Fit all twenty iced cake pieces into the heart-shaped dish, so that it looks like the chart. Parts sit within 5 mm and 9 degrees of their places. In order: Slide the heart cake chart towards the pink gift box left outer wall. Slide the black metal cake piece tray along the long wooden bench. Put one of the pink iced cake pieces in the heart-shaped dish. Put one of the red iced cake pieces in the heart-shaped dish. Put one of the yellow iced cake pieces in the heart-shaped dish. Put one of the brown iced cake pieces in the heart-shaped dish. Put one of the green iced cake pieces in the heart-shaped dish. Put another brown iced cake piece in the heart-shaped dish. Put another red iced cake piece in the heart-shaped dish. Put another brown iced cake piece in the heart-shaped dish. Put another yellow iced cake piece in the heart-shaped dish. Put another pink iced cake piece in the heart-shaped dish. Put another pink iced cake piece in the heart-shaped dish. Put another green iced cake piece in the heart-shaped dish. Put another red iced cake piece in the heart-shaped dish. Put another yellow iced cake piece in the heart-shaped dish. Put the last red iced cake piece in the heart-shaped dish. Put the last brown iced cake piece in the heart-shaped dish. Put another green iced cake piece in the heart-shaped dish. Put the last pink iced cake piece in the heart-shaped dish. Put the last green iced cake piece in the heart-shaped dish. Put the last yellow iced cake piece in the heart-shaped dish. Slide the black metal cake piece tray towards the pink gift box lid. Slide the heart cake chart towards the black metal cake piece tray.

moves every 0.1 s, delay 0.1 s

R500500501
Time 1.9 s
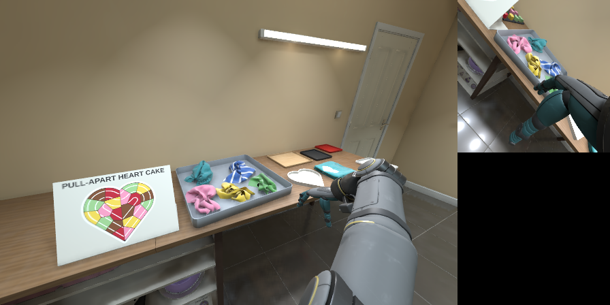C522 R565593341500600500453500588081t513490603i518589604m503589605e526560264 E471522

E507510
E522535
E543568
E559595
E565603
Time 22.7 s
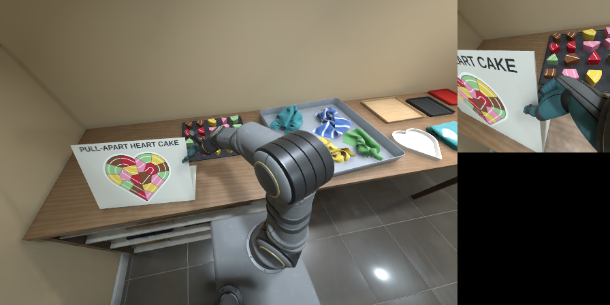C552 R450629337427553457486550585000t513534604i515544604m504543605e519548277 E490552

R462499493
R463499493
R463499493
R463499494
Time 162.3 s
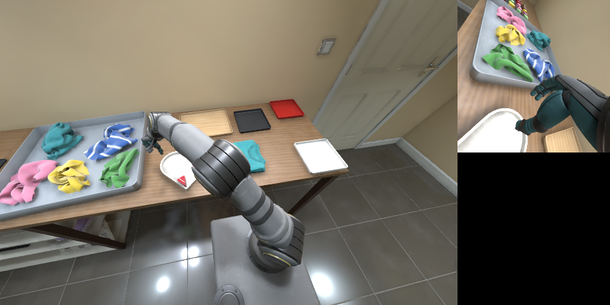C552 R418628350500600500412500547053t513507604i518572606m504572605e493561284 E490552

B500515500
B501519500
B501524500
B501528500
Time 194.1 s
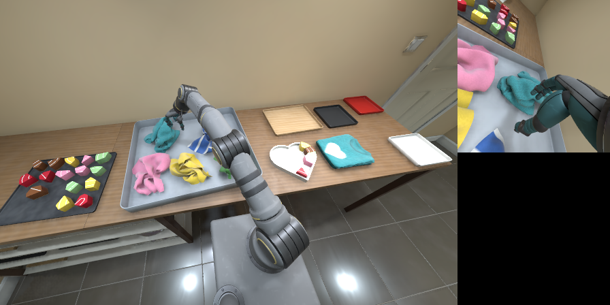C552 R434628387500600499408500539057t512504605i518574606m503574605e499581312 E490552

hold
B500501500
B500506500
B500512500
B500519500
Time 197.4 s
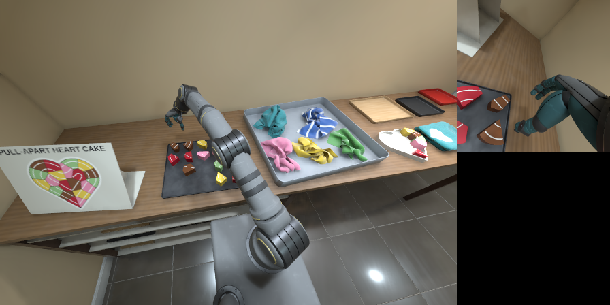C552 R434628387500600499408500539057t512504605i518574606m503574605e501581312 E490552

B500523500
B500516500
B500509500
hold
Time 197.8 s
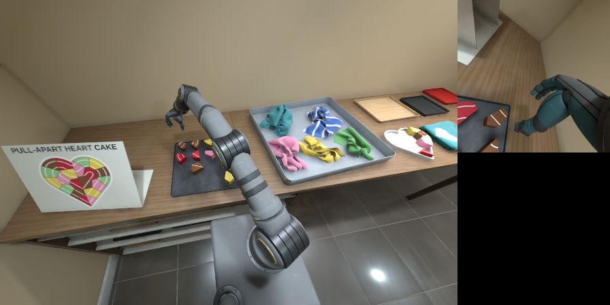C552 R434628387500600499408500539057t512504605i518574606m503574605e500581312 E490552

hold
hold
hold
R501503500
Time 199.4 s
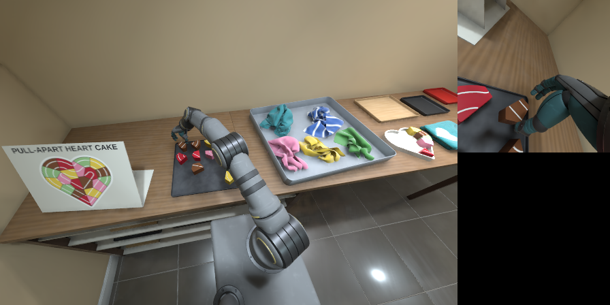C552 R434653386500600499408500539057t512504605i518574606m503574605e498585314 E490552

hold
hold
R500500500
R500502501
R501505501
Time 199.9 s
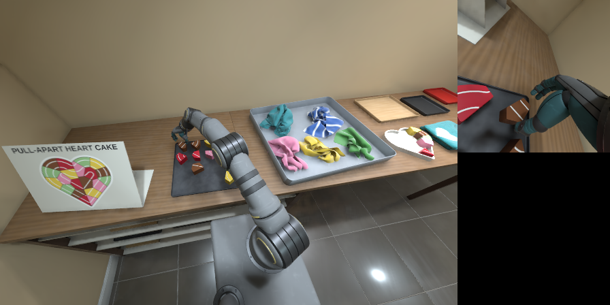C552 R434653386500600499408500539057t512504605i518574606m503574605e498586314 E490552

R501508501501501500500
R501511501
R501513501
R501514501
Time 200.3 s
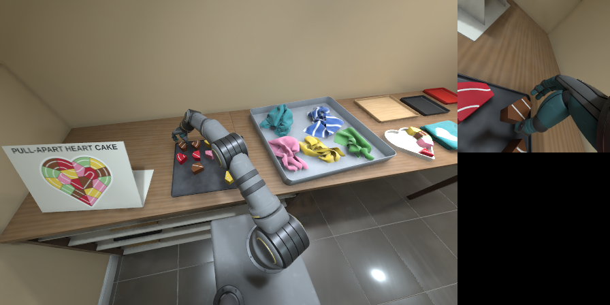C552 R434656386500600500408500540057t512504605i518574606m503574605e498586314 E490552

R501513501
R501510501
R501506500
hold
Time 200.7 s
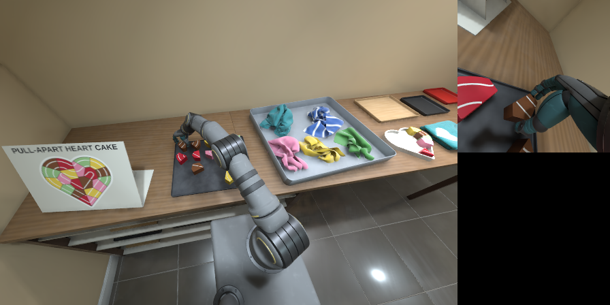C552 R434660387500600500408500540057t512504605i518574606m503574605e498588315 E490552

hold
R501500500
R501500500
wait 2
Rt500504500i500496500m500495501
hold
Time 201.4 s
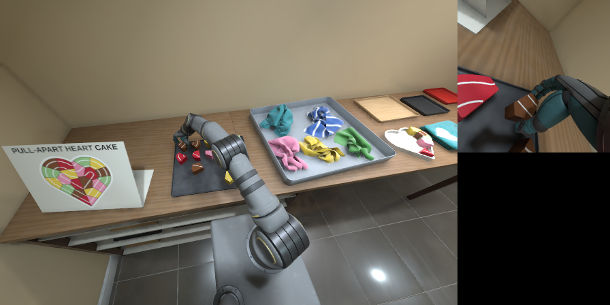C552 R434660387500600500408500540057t512504605i518574606m503574605e498589315 E490552

Rt500504500m500495500
Rt500504500i500496500m500495500
Rt500504500i500496500m500494500
Rt500504500i500496500m500495500
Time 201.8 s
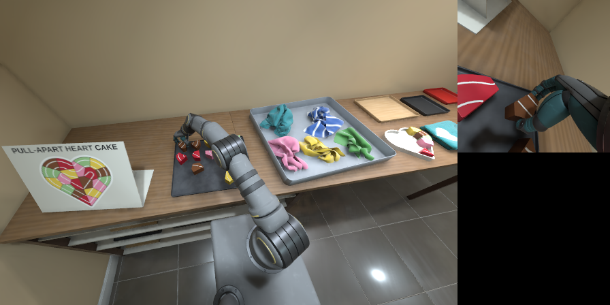C552 R434660387500600500408500540048t513509605i518569606m503568606e498589315 E490552

Rt500499500i500495500m500499500
Rt500500499i500499500m500499500
Rt500505499i500498499m500497499
Rt500507499i500498499
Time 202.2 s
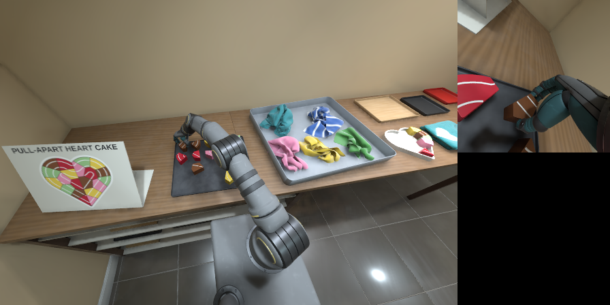C552 R434660387500600500408500540045t513508604i518566606m503565606e498589315 E490552

Rt500507500i500497499m500497499
Ri500496500
hold
hold
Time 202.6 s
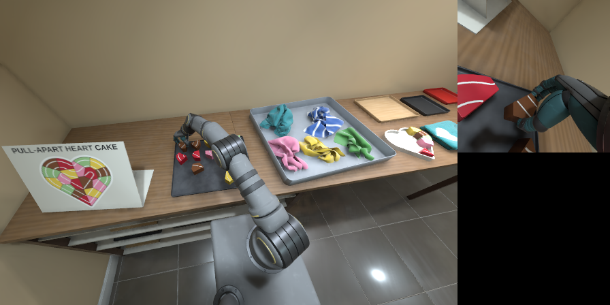C552 R434660387500600500408500540042t513510604i518566605m503564605e498589315 E490552

R501495500
R501490500
R500480500
R500470500
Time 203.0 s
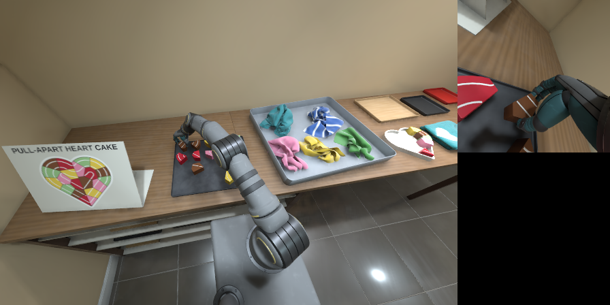C552 R434659387500600500408500540042t513510604i518566605m503564605e498588315 E490552

R500459500
R501452500
R501448500
R501447499
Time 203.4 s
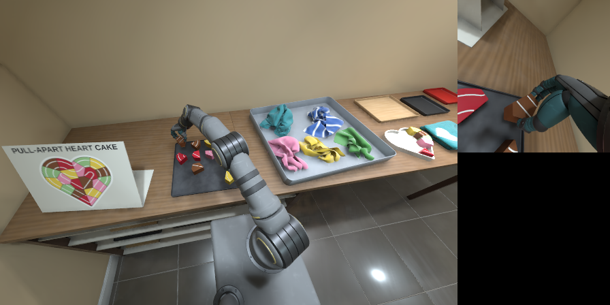C552 R434647387500600500408500540042t513510604i518566605m503564605e498584314 E490552

R502450499
R502456500
R502466500
R501475500
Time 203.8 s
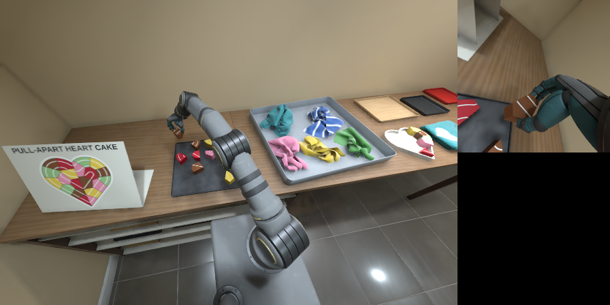C552 R434632386500600500408500540042t513510604i518566605m503564605e499580312 E490552

R501485500
hold
hold
hold
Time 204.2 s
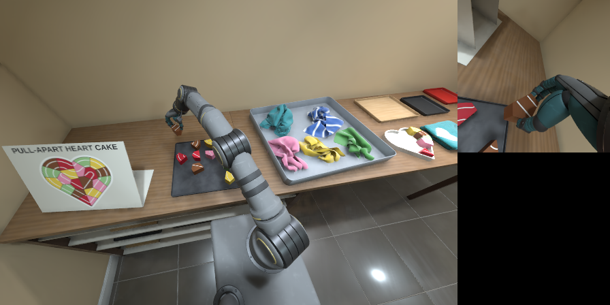C552 R434628386500600500408500540042t513510604i518566605m503564605e499580311 E490552

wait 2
B500497500
B500493500
B500488500
B500484500
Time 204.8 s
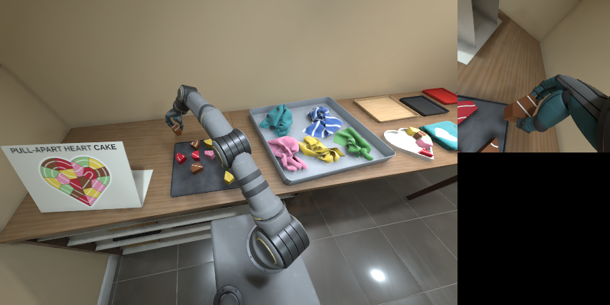C552 R434628386500600500408500540042t513510604i518566605m503564605e499580311 E490552

B500480500
B500476500
B500472500
B500468500
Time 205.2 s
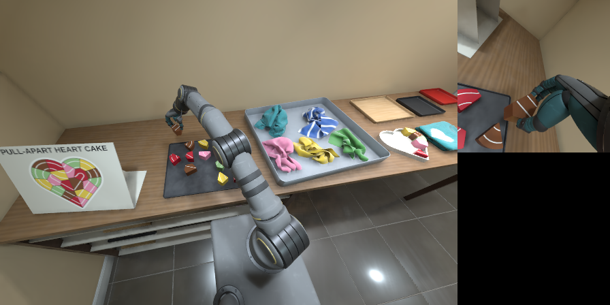C552 R434628386500600500408500540042t513510604i518566605m503564605e498580311 E490552

B500465500
B500461500
B500457500
B500454500
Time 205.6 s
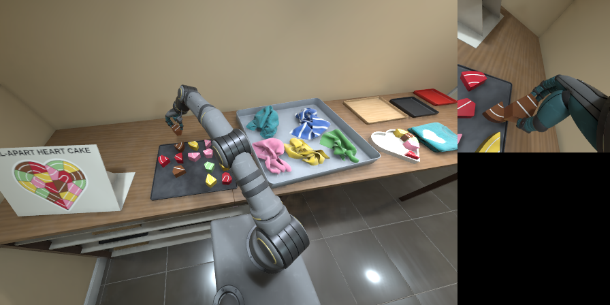C552 R434628386500600500408500540042t513510604i518566605m503564605e497580311 E490552

B500451500
B500447500
B500444500
B500441500
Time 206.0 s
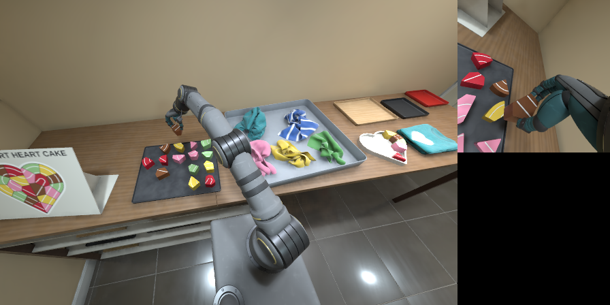C552 R434628386500600500408500540042t513510604i518566605m503564605e497580311 E490552

B500439500
B500436500
B500433500
B500431501
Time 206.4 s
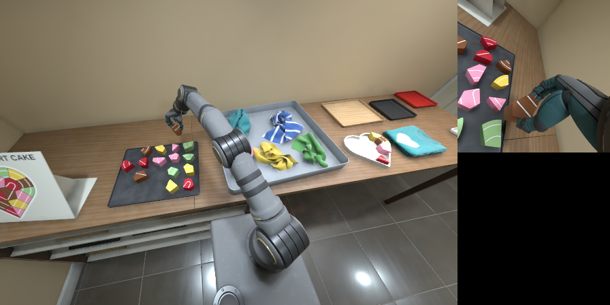C552 R434628386500600500408500540042t513510604i518566605m503564605e496580311 E490552

B500429501
B500427500
B500425500
B500423500
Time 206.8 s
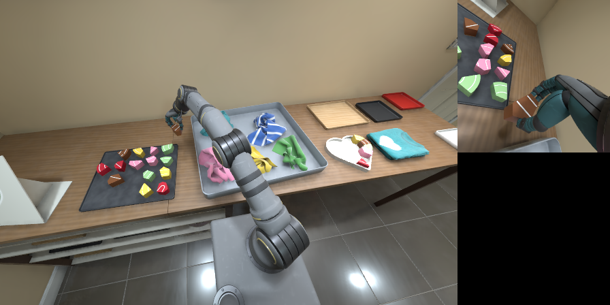C552 R434628386500600500408500540042t513510604i518566605m503564605e495580311 E490552

B500422500
B500421500
B500421500
B500420500
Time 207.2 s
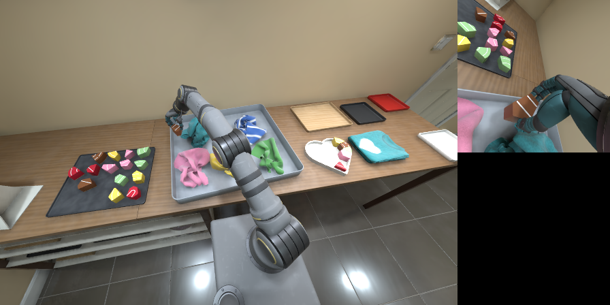C552 R434628386500600500408500540042t513510604i518566605m503564605e495580311 E490552

B500419500
B500418500
B500418500
B500418500
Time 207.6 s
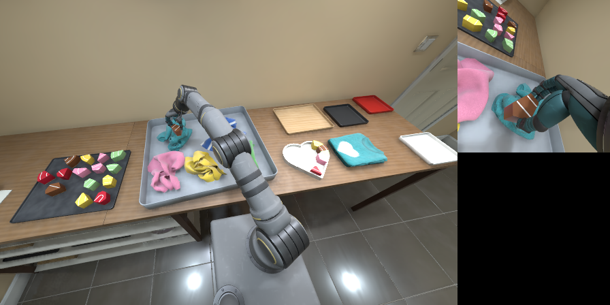C552 R434628386500600500408500540042t513510604i518566605m503564605e495580311 E490552

B500419500
B500420500
B500420501
B500421501
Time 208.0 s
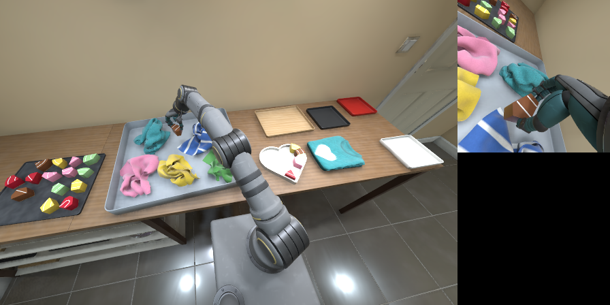C552 R434628386500600500408500540042t513510604i518566605m503564605e495580311 E490552

B500422500
B500424500
B500425500
B500427500
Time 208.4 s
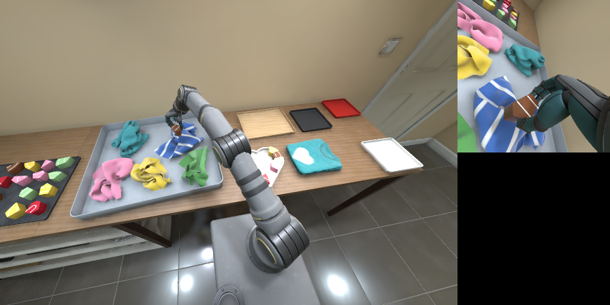C552 R434628386500600500408500540042t513510604i518566605m503564605e495580311 E490552

B500429500
B500431500
R500499500 B500433500
B500435500
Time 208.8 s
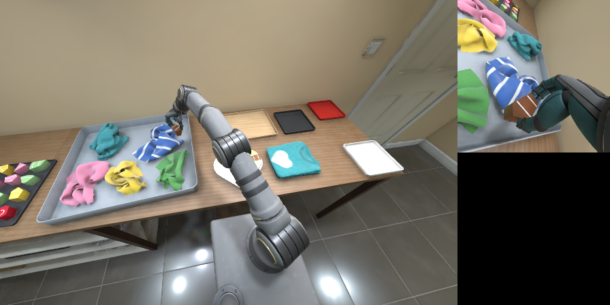C552 R434628386500600500408500540042t513510604i518566605m503564605e496580311 E490552

B500438500
B500441500
B500444500
B500447500
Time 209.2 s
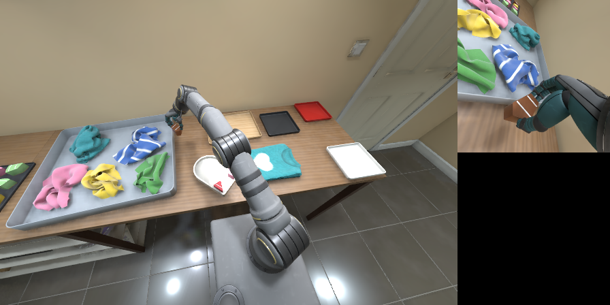C552 R434628386500600500408500540042t513510604i518566605m503564605e496580311 E490552

B500450500
B500454500
B500457500
B500461500
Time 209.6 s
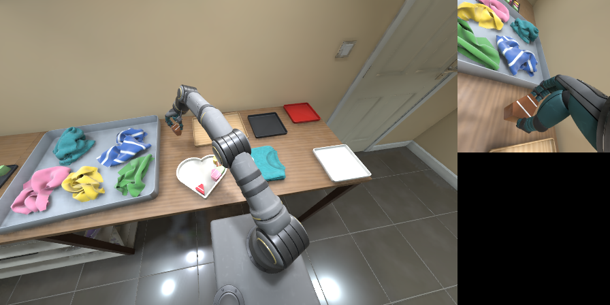C552 R434628386500600500408500540042t513510604i518566605m503564605e497580311 E490552

B500464500
B500468500
B500472500
Rt501507500i499497500 B500476500
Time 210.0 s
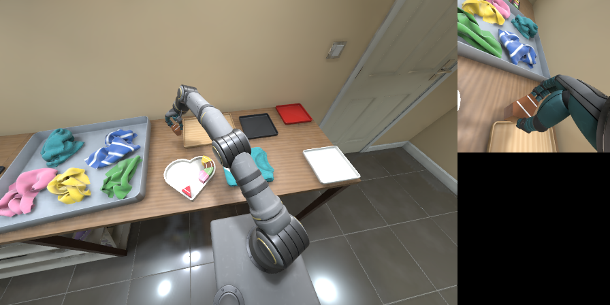C552 R434628386500600500408500540042t513510604i518566605m503564605e497580311 E490552

B500480500
B500484500
B500488500
B500492500
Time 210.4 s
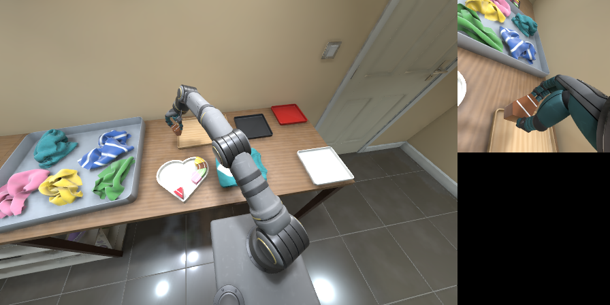C552 R434628386500600500408500540042t513510605i517566606m503564605e498580311 E490552

hold
hold
hold
R501499497500498500500
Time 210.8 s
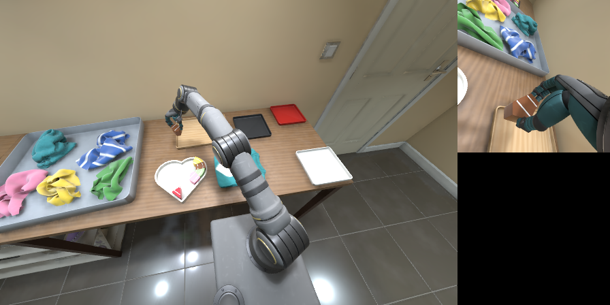C552 R434628386500600500408500540042t513510605i517566606m503564605e499580312 E490552

R501500494500496500500
R501500487500491500500
R501501481500487500500t499506499i500496499
R501501474500482500500
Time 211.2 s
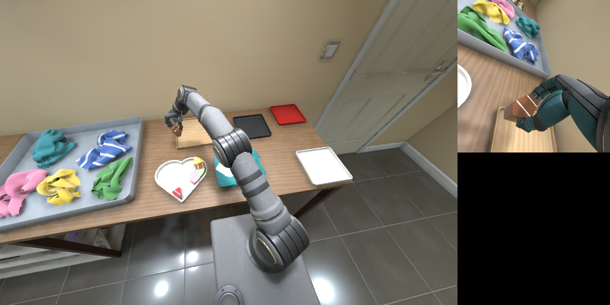C552 R434628384500600500406500535042t513510605i517566606m503564605e499579311 E490552

R502500469500479500500
R502501466500477500500
R502501464499476500500
R502501465499476500500
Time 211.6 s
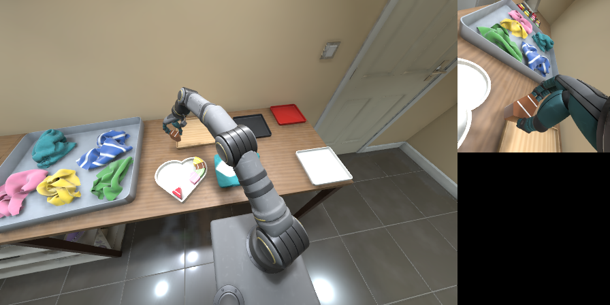C552 R434628375500600501401500514042t512510604i517566605m503564605e502574309 E490552

R502501465499476500500
R502502464499476500500
R501501464499475500500
R502501464500475500500
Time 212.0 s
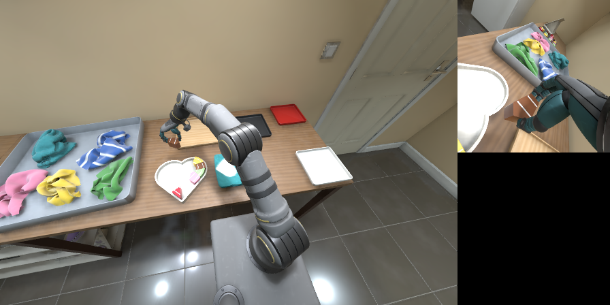C552 R434629364500600500401500489042t512510604i517566605m503564605e504571307 E490552

R502501464500475500500
R502501464500476500500
R502501465499476500500
R501501465499476500500
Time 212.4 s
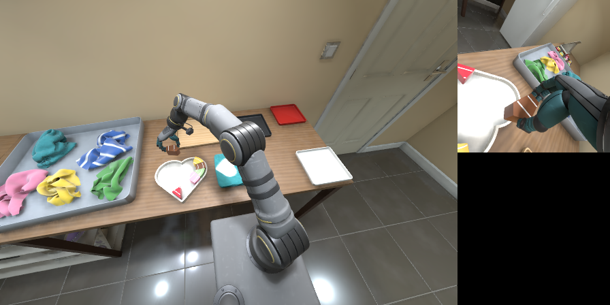C552 R434630353500600500407500463042t512510604i517566605m503564605e505568306 E490552

R501502465499476500500
R501502464500476500500
R501501464500476500500
R502501464500476500500
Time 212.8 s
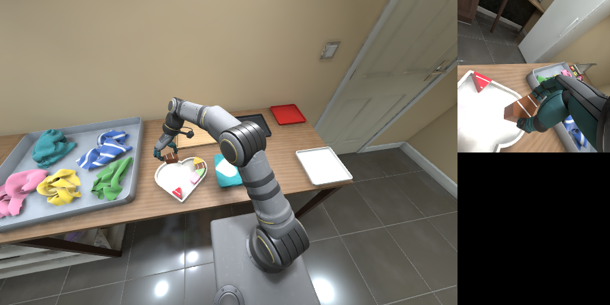C552 R434630342500600500419500441042t512510604i517566605m503564605e505567304 E490552

R502501465500476500500
R502502464499476500500
R502505465499476499500
R502518468499478499500
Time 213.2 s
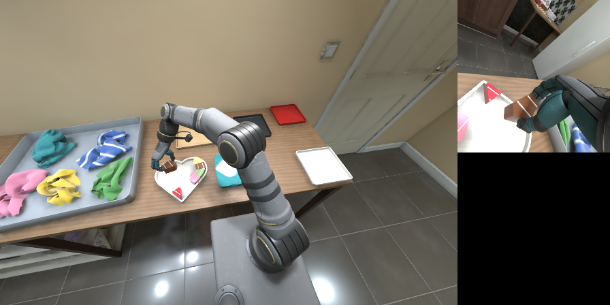C552 R434631332500600500437500423042t512510604i517566605m503564605e504566303 E490552

R501532473499481499500e488507500
R501544482499487499500
R500547491
R501541497
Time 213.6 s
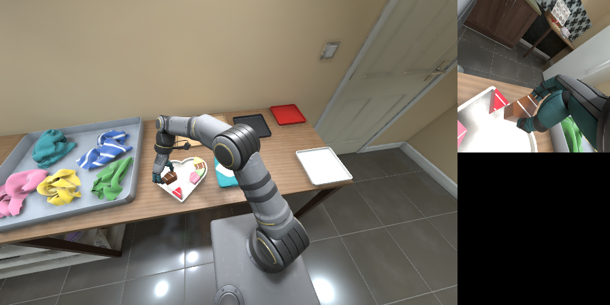C552 R434641324501600499453500412042t512510604i517566605m503564605e501567302 E490552

R502530499
R502517500
R501508500500500500500
hold
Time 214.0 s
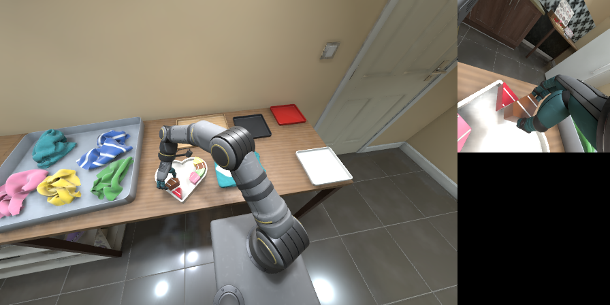C552 R434650323501600499454500411042t512510604i517566605m503564605e499571305 E490552

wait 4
R501500501
R502501502
R502503502501501501500
R502504503
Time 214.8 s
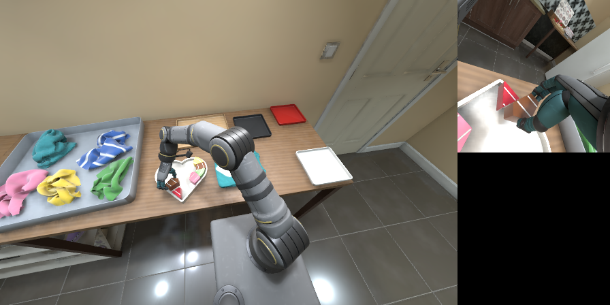C552 R434651323501600499454500411042t512510604i517566605m503564605e499572305 E490552

R502505502
R502506502
R501507501
R501507501
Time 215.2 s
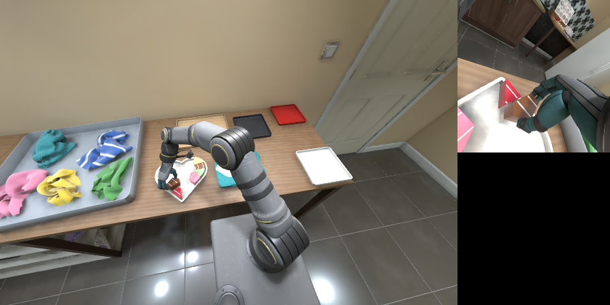C552 R434652324501600500453500412042t512510604i517566605m503564605e499572305 E490552

R501507500
R501507500
R501507500
R501506501
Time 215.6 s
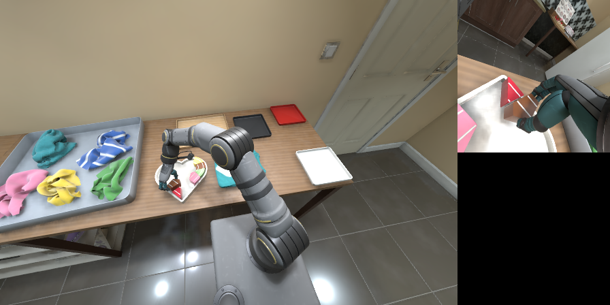C552 R434655324501600500453500412042t512510604i517566605m503564605e499573306 E490552

R500506501
R500506501
R501507500
R501507499
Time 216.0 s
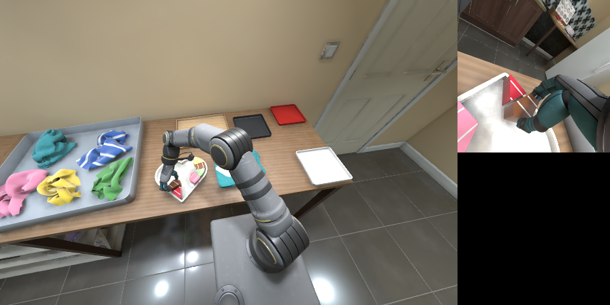C552 R434657324501600500453500412042t512510604i517566605m503564605e498574307 E490552

R502507499
R502505499
R502504498
R502502498
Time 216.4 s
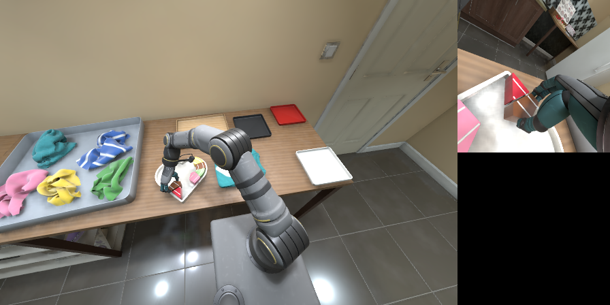C552 R434659324501600500453500412042t512510604i517566605m503564605e498575307 E490552

R502501498
hold
hold
hold
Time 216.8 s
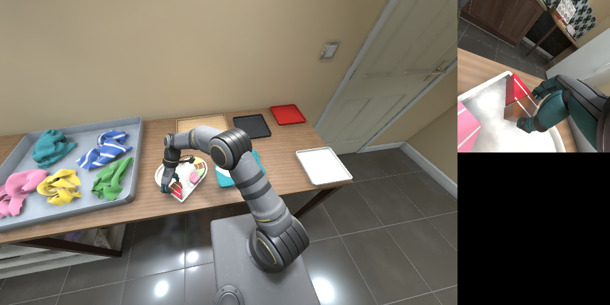C552 R435660323501600500453500412042t512510604i517566605m503564605e498575307 E490552

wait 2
R501499499
hold
R502499499500500501500
R502499499
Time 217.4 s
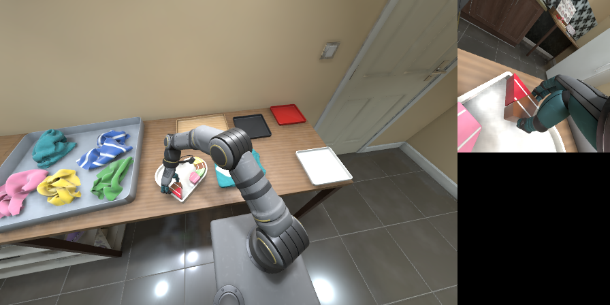C552 R435660323501600500453500412042t512510604i517566605m503564605e498574307 E490552

R502499499501499501500
R501499500
hold
hold
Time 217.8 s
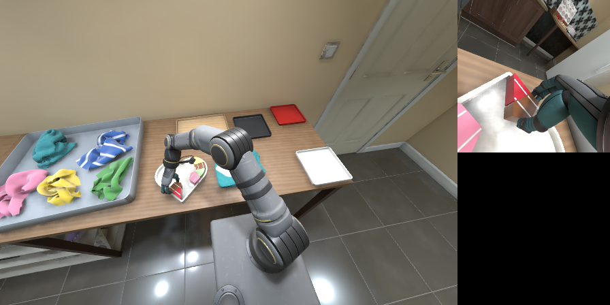C552 R435660323500600501454501411042t512510604i517566605m503564605e499574307 E490552

Rt500505500i501498500m500498500
Rt500502500i500499500m500499500
Rt500499500i500501500m500501500
Rt500499500m500501500
Rt500498500i500502500m500502500
